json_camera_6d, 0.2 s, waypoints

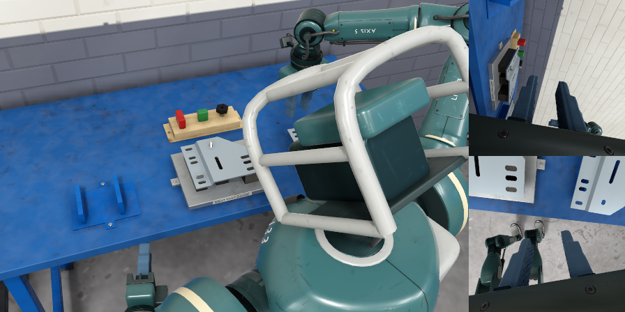R 150 -113 1059, -3 72 70, 78 -42 47, 36. L -175 194 879, -10 -70 71, 4 -71 -70, 24. Base. Camera 920, 3 -72 -70
{"right": {"position": [0.150, -0.113, 1.059], "rotation": [-0.629, -0.555, 0.544, 0.777, -0.419, 0.470], "gripper": 0.036}, "left": {"position": [-0.175, 0.194, 0.879], "rotation": [-0.995, 0.037, -0.097, 0.042, -0.711, -0.702], "gripper": 0.024}, "base": [0.000, 0.000, 0.000]}

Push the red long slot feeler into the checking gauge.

{"right": {"position": [0.181, -0.093, 1.080], "rotation": [-0.585, -0.627, 0.515, 0.798, -0.329, 0.505], "gripper": 0.036}, "left": {"position": [-0.175, 0.194, 0.880], "rotation": [-0.995, 0.034, -0.091, 0.042, -0.700, -0.713], "gripper": 0.024}, "base": [0.000, 0.000, 0.000]}
